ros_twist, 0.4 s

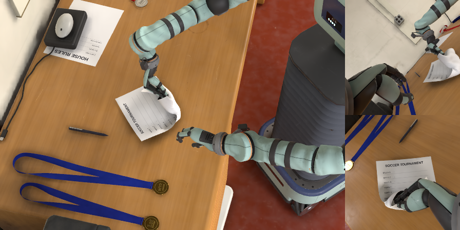R 591 -235 833, -31 79 -53, 52 -32 -79, 0, tips 9 38 103, 20 37 104, 5 38 53. L 634 -13 913, 31 -39 -86, -54 68 -50, 30, tips 12 -18 104, 18 -61 105, 3 -61 105. Camera 953 576 2253, -21 -45 -87, -85 52 -6

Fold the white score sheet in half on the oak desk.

right_twist: {linear: {x: 0.020, y: -0.013, z: -0.128}, angular: {x: 0.10, y: 0.16, z: -0.01}}
right_gripper: {position: 0.000}
right_thumb: {thumb_x: 0.000, thumb_y: 0.000, thumb_z: 0.000}
right_index: {index_x: 0.000, index_y: 0.000, index_z: 0.000}
right_middle: {middle_x: 0.000, middle_y: 0.000, middle_z: 0.000}
left_twist: {linear: {x: -0.002, y: 0.002, z: 0.001}, angular: {x: 0.00, y: 0.00, z: 0.00}}
left_gripper: {position: 0.029}
left_thumb: {thumb_x: 0.000, thumb_y: 0.000, thumb_z: 0.000}
left_index: {index_x: 0.000, index_y: 0.000, index_z: 0.000}
left_middle: {middle_x: 0.000, middle_y: 0.000, middle_z: 0.000}
